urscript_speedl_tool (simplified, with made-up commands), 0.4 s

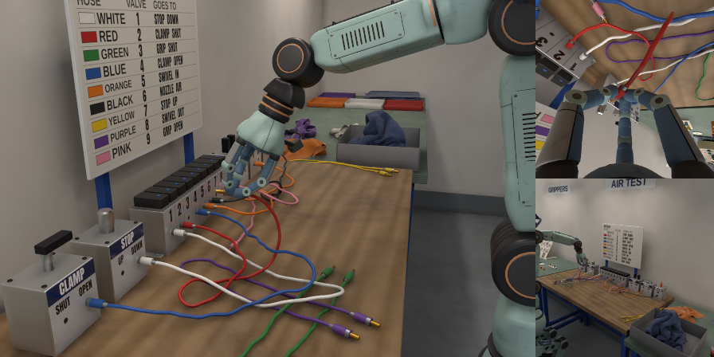R -63 287 839, -46 88 -7, 15 0 -99, 5, tips 0 -19 145, 5 4 145, -6 4 145. Base. Camera 461, 0 30 95, 100 1 0

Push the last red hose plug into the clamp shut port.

speedl(in_tool([-0.089, 0.119, 0.131, -0.60, 0.01, -1.11]), a=5)
rq_move(255)
set_thumb([0.000, -0.015, 0.007])
set_index([0.021, 0.011, 0.016])
set_middle([-0.022, 0.011, 0.015])
set_base([0.000, 0.000, 0.000])
